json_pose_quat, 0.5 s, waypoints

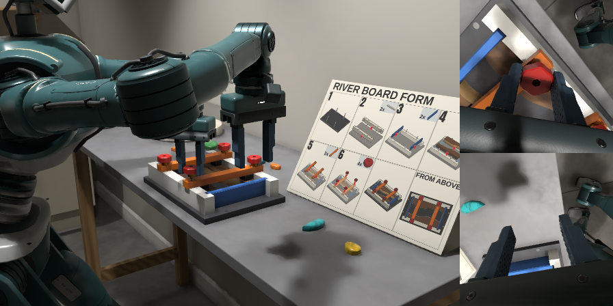R 430 -220 183, 0 0 -100, -93 -36 0, 51. L 339 -1 98, 0 0 -100, -84 55 0, 34. Base. Camera 224 -1055 456, 18 94 -29, 98 -20 -2
{"right": {"position": [0.430, -0.220, 0.183], "rotation": [0.000, -0.825, 0.565, -0.001], "gripper": 0.051}, "left": {"position": [0.339, -0.001, 0.098], "rotation": [0.002, -0.475, 0.880, 0.000], "gripper": 0.034}, "base": [0.000, 0.000, 0.000]}

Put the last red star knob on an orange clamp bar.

{"right": {"position": [0.431, -0.220, 0.183]}, "left": {"position": [0.339, 0.000, 0.093], "gripper": 0.000}}
